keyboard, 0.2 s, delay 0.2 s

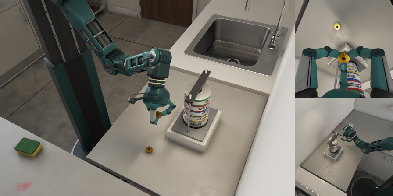R -12 762 657, 1 100 0, 29 -1 96, 24, tips 0 -21 135, 18 10 136, -18 10 136. Base. Camera 932, -5 71 71, 100 7 0

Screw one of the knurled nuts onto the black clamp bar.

> d16 r30 w1 q8 x15 index -1 -1 0
